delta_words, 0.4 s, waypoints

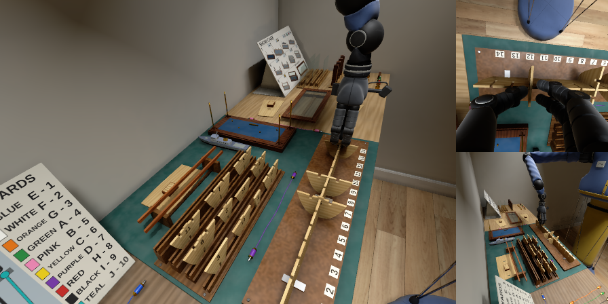R 291 401 561, -6 99 -10, -50 -12 -86, 15, tips 0 -19 176, 15 18 178, -15 18 178. Base. Camera 509, -7 59 80, 99 12 0

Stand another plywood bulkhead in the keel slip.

R left 5 up 18 ccw 2 open 7t500494501i500500500m500501500
